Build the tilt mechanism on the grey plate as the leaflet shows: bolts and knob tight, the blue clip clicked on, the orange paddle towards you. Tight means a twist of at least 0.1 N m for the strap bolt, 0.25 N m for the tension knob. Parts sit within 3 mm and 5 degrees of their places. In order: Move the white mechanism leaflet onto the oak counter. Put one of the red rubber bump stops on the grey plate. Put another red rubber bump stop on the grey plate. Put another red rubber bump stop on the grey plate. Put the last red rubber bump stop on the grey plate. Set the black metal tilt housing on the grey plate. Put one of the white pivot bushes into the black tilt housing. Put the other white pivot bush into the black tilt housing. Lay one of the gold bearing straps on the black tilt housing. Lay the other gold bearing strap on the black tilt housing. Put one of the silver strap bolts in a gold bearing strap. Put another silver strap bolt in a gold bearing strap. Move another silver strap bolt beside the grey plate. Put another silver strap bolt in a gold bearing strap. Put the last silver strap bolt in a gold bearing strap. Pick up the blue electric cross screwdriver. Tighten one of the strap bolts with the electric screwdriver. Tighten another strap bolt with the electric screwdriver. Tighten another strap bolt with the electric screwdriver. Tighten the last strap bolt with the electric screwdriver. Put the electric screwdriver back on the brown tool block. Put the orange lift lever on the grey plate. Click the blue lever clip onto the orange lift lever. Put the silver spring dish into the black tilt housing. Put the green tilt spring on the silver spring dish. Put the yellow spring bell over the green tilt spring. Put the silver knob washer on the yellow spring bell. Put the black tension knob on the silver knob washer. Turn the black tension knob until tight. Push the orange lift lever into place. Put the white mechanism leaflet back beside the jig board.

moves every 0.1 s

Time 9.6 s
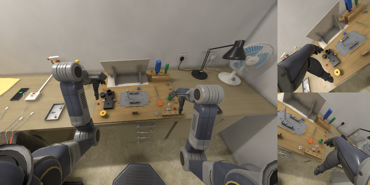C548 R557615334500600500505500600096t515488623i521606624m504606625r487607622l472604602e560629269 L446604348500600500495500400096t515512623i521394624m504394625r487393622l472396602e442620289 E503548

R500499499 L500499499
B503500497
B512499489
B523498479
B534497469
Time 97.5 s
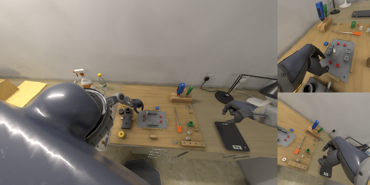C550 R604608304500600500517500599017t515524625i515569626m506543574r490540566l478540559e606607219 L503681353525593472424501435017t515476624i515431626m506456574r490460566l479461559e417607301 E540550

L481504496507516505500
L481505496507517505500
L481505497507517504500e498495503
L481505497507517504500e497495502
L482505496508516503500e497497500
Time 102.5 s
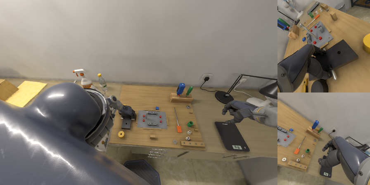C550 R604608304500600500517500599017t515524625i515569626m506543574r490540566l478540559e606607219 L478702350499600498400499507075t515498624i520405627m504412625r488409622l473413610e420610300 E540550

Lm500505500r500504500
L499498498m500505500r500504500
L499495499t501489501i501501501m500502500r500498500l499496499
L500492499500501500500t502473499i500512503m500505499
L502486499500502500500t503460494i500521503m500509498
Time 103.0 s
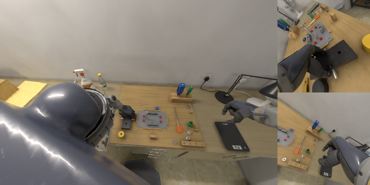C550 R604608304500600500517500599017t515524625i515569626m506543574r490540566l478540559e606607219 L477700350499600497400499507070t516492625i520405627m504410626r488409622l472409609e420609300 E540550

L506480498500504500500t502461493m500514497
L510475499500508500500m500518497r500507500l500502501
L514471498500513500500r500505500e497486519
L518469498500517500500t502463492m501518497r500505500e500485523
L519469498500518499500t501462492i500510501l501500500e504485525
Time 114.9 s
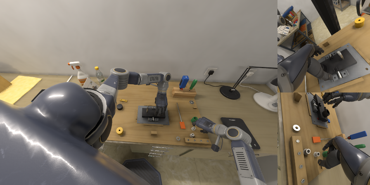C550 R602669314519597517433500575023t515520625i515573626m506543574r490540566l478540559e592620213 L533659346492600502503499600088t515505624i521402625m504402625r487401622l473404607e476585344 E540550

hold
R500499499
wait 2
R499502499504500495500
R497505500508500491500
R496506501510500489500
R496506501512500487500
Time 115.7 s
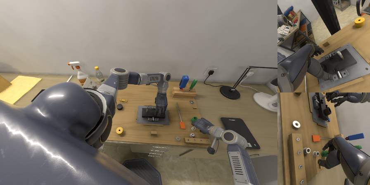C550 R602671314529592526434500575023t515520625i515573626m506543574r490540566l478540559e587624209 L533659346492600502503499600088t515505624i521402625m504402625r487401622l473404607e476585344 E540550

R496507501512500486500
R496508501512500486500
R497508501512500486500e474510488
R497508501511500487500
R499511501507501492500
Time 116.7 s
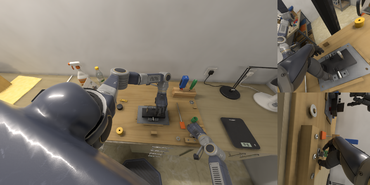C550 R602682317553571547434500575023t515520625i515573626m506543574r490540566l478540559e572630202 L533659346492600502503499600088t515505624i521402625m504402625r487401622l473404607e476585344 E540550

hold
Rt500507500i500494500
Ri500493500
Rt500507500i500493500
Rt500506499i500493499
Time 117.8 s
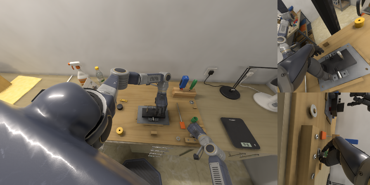C550 R602682317553571547434500575006t515531625i516561626m506543574r490540566l478540559e572630202 L533659346492600502503499600088t515505624i521402625m504402625r487401622l473404607e476585344 E540550

Rt501510497i501490497m500500497l501500497 L500497499
R500499499m500500497r500500497 L500487499
R499497499m500500497r500500497l501500498 L499476499
R499494498m500500497l501500498 L499471499
R498490497499500502500m500500497r500500497l500500498 L500473499e497486504
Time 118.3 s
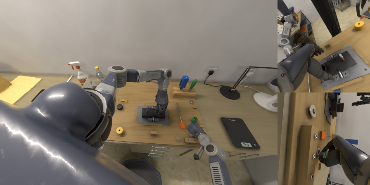C550 R602681317553571546434500575006t515532624i516560626m507544569r490540561l479540555e572631202 L533651346492600502503498600088t515505624i521402625m504402625r487401622l473404607e474581346 E540550

R496483495495499506500 L499483499
R494478493491498509500m500500497r500501497l500500498
R493476491489499512500
R492476490488499513500m500500497r500501498l500501498
R491476489488498514500
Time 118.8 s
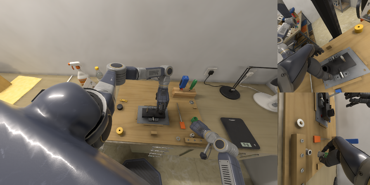C550 R598670313539585535432500574006t515532624i516560626m507544565r490541558l479540552e578628204 L533647347492600502503499600088t515505624i521402625m504402625r487401622l473404607e473579346 E540550

R490479488488498514500 L500499498
R489486486487498513500m500501499r500501499l500501499
R487494484487498513500
R485500483487499514500
R484504482487499513500r499501499
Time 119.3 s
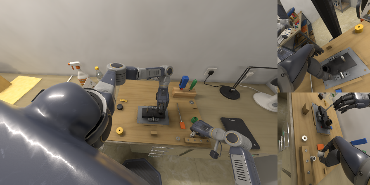C550 R591665305514598514430500571006t515532624i516560626m507545563r490542556l478541551e587624207 L533647346492600502503499600088t515505624i521402625m504402625r487401622l473404607e473579346 E540550

R485506482487498513500
R485506482487498513500
R484506482487498513500e509495506
R484506482487498513500
R485506482486499513500
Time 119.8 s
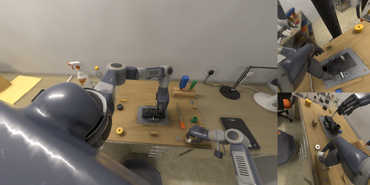C550 R581668294490599489427500569006t515532624i516560626m507545563r489543556l478542551e590622210 L533647346492600502503499600088t515505624i521402625m504402625r487401622l473404607e473579346 E540550

R484506482486499512500
R484506482487498512500
R484506481487498512500
R484507482487498512500
R484507482486498512500
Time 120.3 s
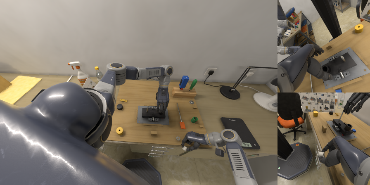C550 R572672284469588465425500566006t515532624i516560626m507545563r489543556l478542551e590622213 L533647346492600502503499600088t515505624i521402625m504402625r487401622l473404607e473579346 E540550

R484507482486498512500
R485507483487499512500
R487506486490499509500
R491503490493499506500
R496501494
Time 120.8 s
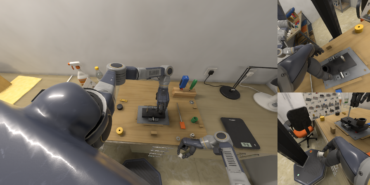C550 R564674275455572446423500564006t515532624i516560626m507545563r489543556l478542551e588622217 L533647346492600502503499600088t515505624i521402625m504402625r487401622l473404607e473579346 E540550

hold
R499500499500500500500
hold
B500500501
B501498507
B502495518
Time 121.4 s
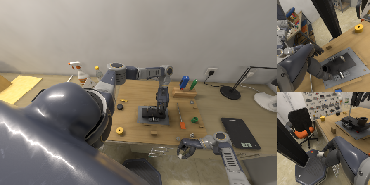C550 R564675275455571446423500564006t515532624i516560626m507545563r489543556l478542551e588622217 L534647346492600502503499600088t515505624i521402625m504402625r487401622l473404607e473579346 E540550

B503492531
B503489543
B505485554
B506483563
B507482569
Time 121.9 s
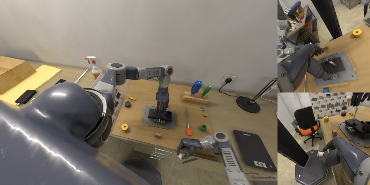C550 R564675275455571446423500564006t515532624i516560626m507545563r489543556l478542551e589622217 L534647346492600502503499600088t515505624i521402625m504402625r487401622l473404607e474579346 E540550

B507481573
B507480575
B507481575
B507481572
B507483566
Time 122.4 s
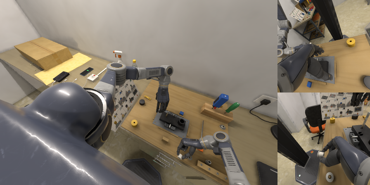C550 R564675275455571446423500564006t515532624i516560626m507545563r489543556l478542551e588622217 L533647346492600502503499600088t515505624i521402625m504402625r487401622l473404607e473579346 E540550

B506485558
B504487549
B503490538
B502493526
B501497512
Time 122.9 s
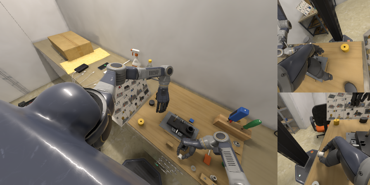C550 R564675275455571446423500564006t515532624i516560626m507545563r489543556l478542551e588622217 L533647346492600502503499600088t515505624i521402625m504402625r487401622l473404607e473579346 E540550

hold
hold
hold
hold
hold
E488500
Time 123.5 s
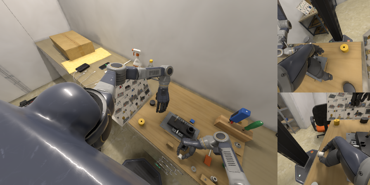C550 R564675275455571446423500564006t515532624i516560626m507545563r489543556l478542551e588622217 L533647346492600502503499600088t515505624i521402625m504402625r487401622l473404607e473579346 E540550

E462500
E428500
E399500
E383500
E384500
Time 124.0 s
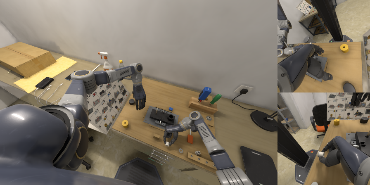C550 R543675295478571433405500531006t515532624i516560626m507545563r489543556l478542551e588622250 L489647350492600499466499594088t515505624i521402625m504402625r487401622l473404607e433579328 E518550

E403500
E436500
hold
hold
hold
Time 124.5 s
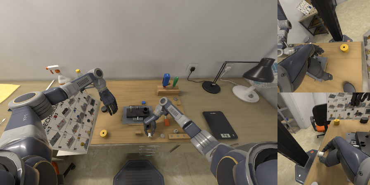C550 R519675306502571429400500497006t515532624i516560626m507545563r489543556l478542551e576622278 L449647338493600496436499577088t515505624i521402625m504402625r487401622l473404607e404579298 E498550

hold
hold
hold
R502505499
R504511498
R504515498
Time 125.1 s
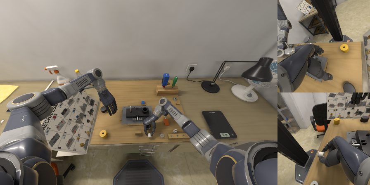C550 R520677306503571429400500496006t515532624i516560626m507545563r489543556l478542551e576622279 L448647338493600496435499576088t515505624i521402625m504402625r487401622l473404607e404579298 E498550

R503515499
R502510499
R501506499
hold
hold
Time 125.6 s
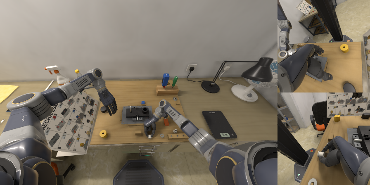C550 R520682305503571429400500496006t515532624i516560626m507545563r489543556l478542551e574622280 L448647338493600496435499576088t515505624i521402625m504402625r487401622l473404607e404579298 E498550

hold
Rt501505499i501495499
Rt499500500i500499500
Rt500498500i500501500
Rt500497500i500503500
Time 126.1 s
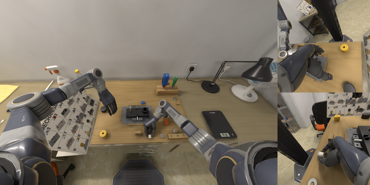C550 R520682306503571429400500496009t515530624i515561626m507545563r489543556l478542551e574622280 L448647338493600496435499576088t515505624i521402625m504402625r487401622l473404607e404579298 E498550

Rt500497500i499504500
Rt500493500i499509500m500500502r500499502l500499501
Rt500490500i499512500m500499505r500498506l501497503
Ri500510499m500499504r500499504l501498505
Rm500499506r500499503l501499503
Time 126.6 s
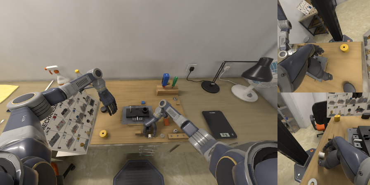C550 R520682306503571429400500496025t515519624i515574625m507544568r490541560l478539555e574622280 L448647338493600496435499576088t515505624i521402625m504402625r487401622l473404607e404579298 E498550

Rm499500506r500499505l500500502
Rm499500506l500500502
Rr500500504
Rl501500502
R500499499l501500502
R500497499
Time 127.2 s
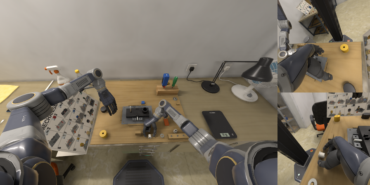C550 R520682306503571429400500496027t515518624i515576625m506543574r490540566l479539558e574622280 L448647338493600496435499576088t515505624i521402625m504402625r487401622l473404607e404579298 E498550

R501495499501500500500l500500502
R501493498504500500500
R501490496509500500500
R502489495513500501500
R503489494514500501500
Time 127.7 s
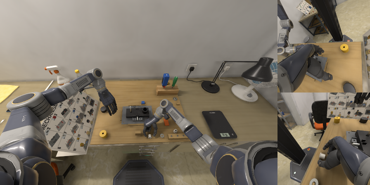C550 R521678305502579439400500497027t515518624i515576625m506543574r490540566l478539560e577625272 L448647338493600496435499576088t515505624i521402625m504402625r487401622l473404607e404579298 E498550

R503490494515500500500
R502491495516500500500e502507474
R502491495516499501500
R503490494515499501500
R502492494514500500500
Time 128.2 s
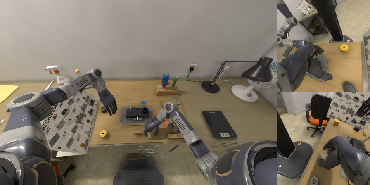C550 R522674304501593464400500496027t515518624i515576625m506543574r490540566l478539560e576630256 L448647338493600496435499576088t515505624i521402625m504402625r487401622l473404607e404579298 E498550

R502496494513500500500
R502500495510500500500
R501503496505500500500
R500504497502500500500
hold
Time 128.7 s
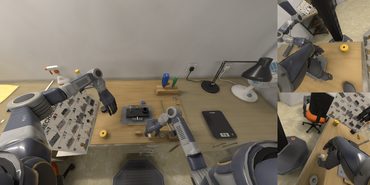C550 R523674303501598479400500497027t515518624i515576625m506543574r490540566l478539560e568633245 L448647338493600496435499576088t515505624i521402625m504402625r487401622l473404607e404579298 E498550

R501501499
hold
hold
R498505498500498500500
R495510499500497500500
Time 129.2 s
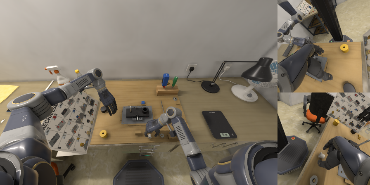C550 R522675303501598479400500496027t515518624i515576625m506543574r490540566l478539560e568633245 L448647338493600496435499576088t515505624i521402625m504402625r487401622l473404607e404579298 E498550

R496513499500498500500
R499513498
R499511497
R500508498
R500504498
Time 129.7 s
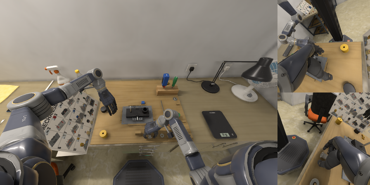C550 R521682302501598479400500494027t515518624i515576625m506543574r490540566l478539560e568633245 L448647338493600496435499576088t515505624i521402625m504402625r487401622l473404607e404579298 E498550

hold
hold
R501500499
Rt500504500i500497500
Rt500505500i500496500
Rt500505500i500496500
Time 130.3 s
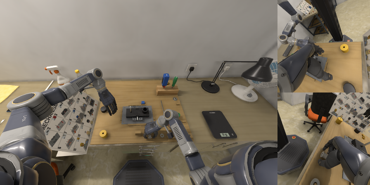C550 R521682302501598479400500494022t515522624i515573625m506543574r490540566l478539560e567633245 L448647338493600496435499576088t515505624i521402625m504402625r487401622l473404607e404579298 E498550

Rt500504500i500496500
Rt500504500i500496500
Rt500504500i500496500
Rt500504500i500496500
Rt500504500i500496500
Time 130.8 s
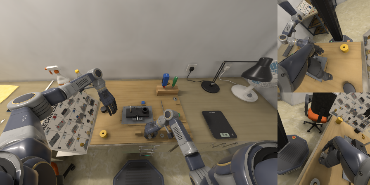C550 R521682302501598479400500494013t515528624i515568625m506543574r490540566l478539560e567633245 L448647338493600496435499576088t515505624i521402625m504402625r487401622l473404607e404579298 E498550

Rt500504500i500496500
Rt500504500i500496500
Rt500504500i500496500
Rt500502499i500498499
Rt500504499i500496499m500500498r500500498l501501498
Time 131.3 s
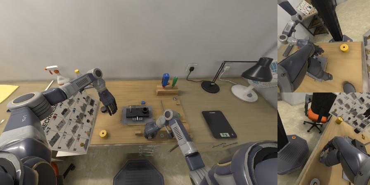C550 R521682302501598479400500494010t515530625i516566625m506543574r490540566l478539560e567633245 L448647338493600496435499576088t515505624i521402625m504402625r487401622l473404607e404579298 E498550

R500499499t500505499i500495499m500500497r500500497
R500498499l501500497
R500494500m500500497r500500497l500500498
R498488501501500500500
R493478506502500500500
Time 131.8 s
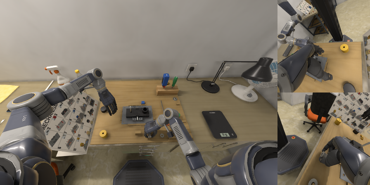C550 R520678303501598480400500494009t515531625i515565625m506544570r490540562l478540556e568633246 L448647338493600496435499576088t515505624i521402625m504402625r487401622l473404607e404579298 E498550

R488469512503500500500m500500498r500501499l500501499
R484469518504500500500
R480477522504501501500
R476494525504501501500
R473510528505501501500
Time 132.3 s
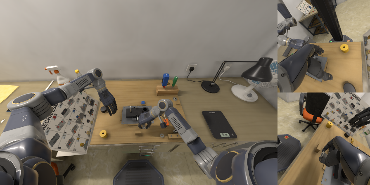C550 R509668315501599487400501495009t515531625i515565625m506544568r490541561l478541555e576629262 L448647338493600496435499576088t515505624i521402625m504402625r487401622l473404607e404579298 E498550

R473520528505501501500
R476523526504501501500
R484519518503501501500
R493514510
R498508503502501500500
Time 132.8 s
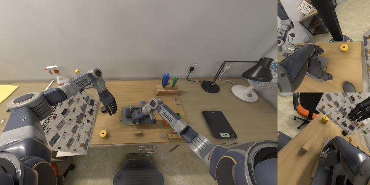C550 R500678326500600491400500496009t515531625i515565625m506544568r490541561l478541555e573625274 L448647338493600496435499576088t515505624i521402625m504402625r487401622l473404607e404579298 E498550

hold
hold
hold
hold
hold
R501499501501500500500
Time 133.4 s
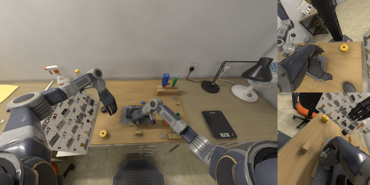C550 R500678326500600492400500496009t515531625i515565625m506544568r490541561l478541555e573625274 L448647338493600496435499576088t515505624i521402625m504402625r487401622l473404607e404579298 E498550

R502499503503501500500
R501499506
R500500506
R500500506
R501499505
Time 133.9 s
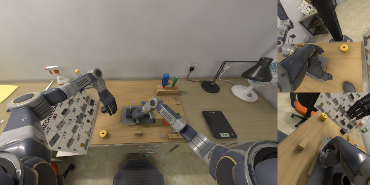C550 R500678330501600495400500497009t515531625i515565625m506544568r490541561l478541555e573625276 L448647338493600496435499576088t515505624i521402625m504402625r487401622l473404607e404579298 E498550

R501499502
hold
hold
Rt500503499i500498499
Rt501500500i500499500
Rt500498500i500501500
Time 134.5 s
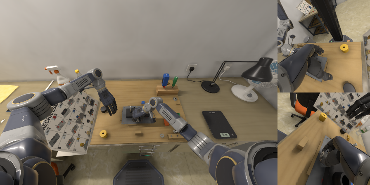C550 R500678330500600495400500497010t514531625i515566625m506544568r490541561l478541555e573624276 L448647338493600496435499576088t515505624i521402625m504402625r487401622l473404607e404579298 E498550

Rt500497500i500503500
Rt500496500i500504500
Rt500493500i500506500m500500502r500500501l500500501
Ri500502500m500499503r500500502l500499502
Rt501497500m500500505r500499503l501499503
